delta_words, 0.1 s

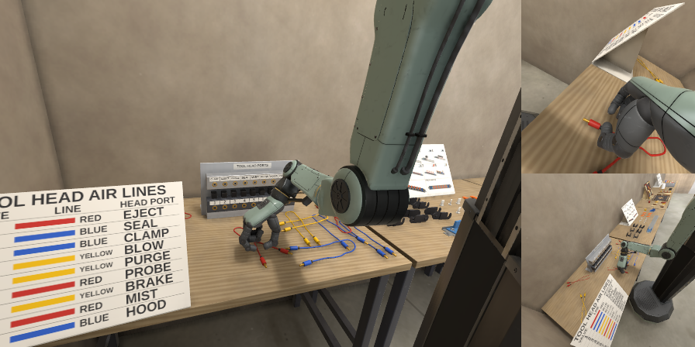R 24 455 604, 4 99 -15, -96 0 -28, 9, tips 22 36 129, 23 77 131, 8 53 89, -13 49 80. Base. Camera 491, 2 32 95, 100 -6 0

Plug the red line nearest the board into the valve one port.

R right 0 tipaway 0 open 1t500500500i500499500m500500500r500500500
